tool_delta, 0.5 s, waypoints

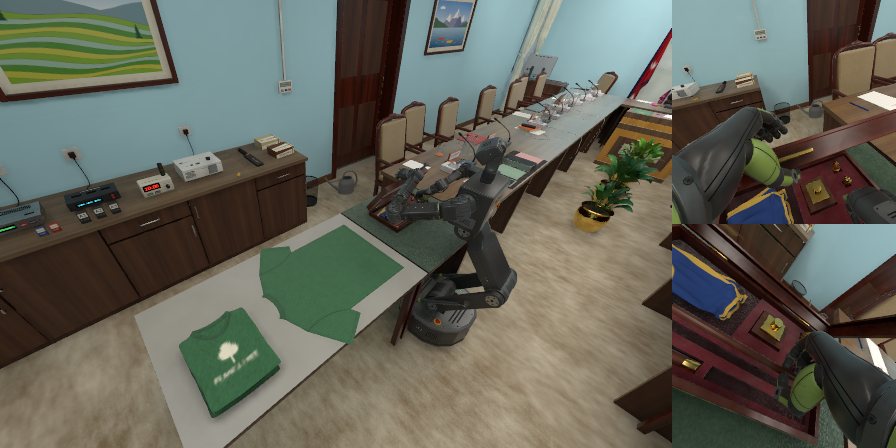R 632 1086 1640, 0 100 0, -65 0 76, 1, tips 17 34 107, 19 57 108, 6 44 65, -10 42 57, -21 41 52. L 492 891 1636, 24 82 51, 65 26 -72, 58, tips 15 -10 125, 21 -83 125, 4 -84 125, -12 -84 122, -28 -86 109. Base. Camera 1147, 2 62 79, 100 -4 0

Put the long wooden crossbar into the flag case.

R580496521500500500499t500504498i501496498m500500500r500500500l500500500 L500500500500500500499t501499500i500500500m500500500r500500500 B500500500
